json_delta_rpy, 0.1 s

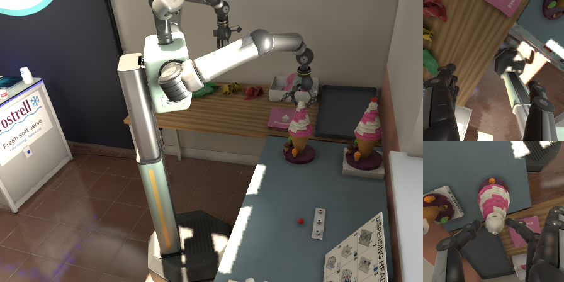R 646 -46 1082, 0 1 -100, -75 66 1, 43, tips 0 -32 145, 23 99 133, 0 29 146, -23 101 130. L 347 322 1243, 0 0 -100, 0 -100 0, 126, tips 0 76 145, 23 -74 147, 0 -74 147, -23 -74 147. Base. Camera 98 -1479 1902, 6 83 -55, 99 -13 -10

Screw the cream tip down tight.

{"right": {"position": {"x": 0.1, "y": -0.3, "z": 0.1}, "rotation": {"roll": 0.2, "pitch": -0.2, "yaw": 5.9}, "grip": 0.35}}
